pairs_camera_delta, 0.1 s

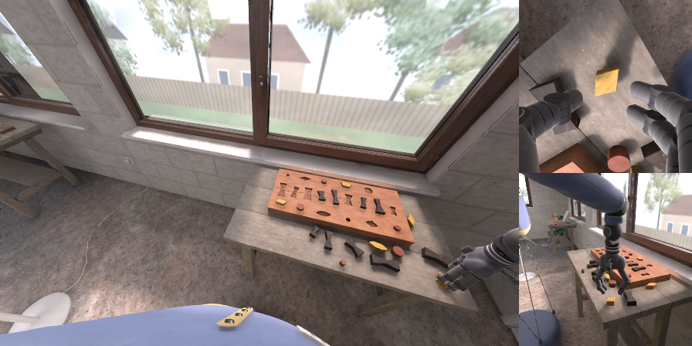R 709 373 643, 1 71 71, -82 41 -40, 52, tips 0 -38 176, 15 36 178, -15 36 178. Base. Camera 792, -1 -71 -70

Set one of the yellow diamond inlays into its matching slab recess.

position x=+4 y=+14 z=-3 rotation rx=-0.3 ry=+0.2 rz=+0.0 grip=+1 thumb thumb_x=+0 thumb_y=+0 thumb_z=+0 index index_x=+0 index_y=+0 index_z=+0 middle middle_x=+0 middle_y=+0 middle_z=+0 | base forward=+0 left=+0 turn_left=+0.0
